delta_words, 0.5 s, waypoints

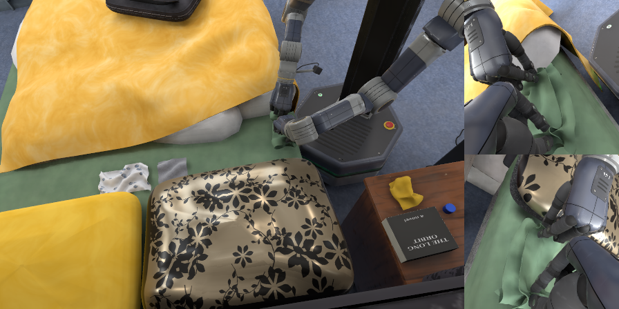R 86 940 694, -10 99 0, -20 -2 -98, 0, tips 13 29 124, 18 42 122, 7 45 63, -10 43 56, -22 41 51. L 93 940 598, -10 99 -1, 19 1 -98, 0, tips 14 -35 124, 18 -49 125, 7 -45 62, -10 -43 56, -22 -42 51. Camera 1013, -10 86 49, 99 12 0

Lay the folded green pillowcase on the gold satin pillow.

R up 9 near 1 tipaway 0t504521493i503485492m500500500r500499500l500500500 L up 9 tipaway 0t504478492i503520491m500500500r500500500l500500500
